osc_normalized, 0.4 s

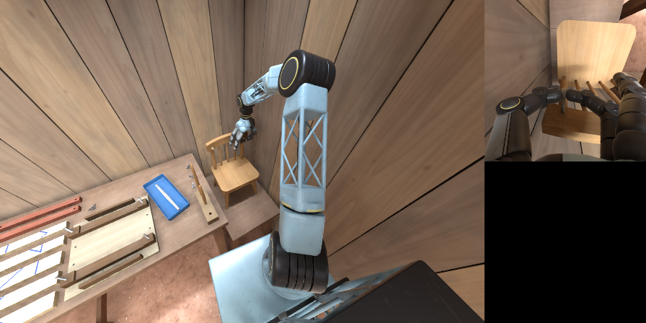R 779 -155 470, -2 -1 -100, -13 99 0, 4, tips 0 -16 158, 30 95 176, 0 11 160, -30 95 176. Camera 14 174 1162, 63 -25 -73, -37 -93 0

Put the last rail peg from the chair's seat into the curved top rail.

[0.055, 0.009, -0.003, 0.000, 0.000, 0.000, 0.99, 0.000, 0.000, 0.000, 0.000, 0.000, 0.000, 0.000, 0.000, 0.000, 0.000, 0.000, 0.000]
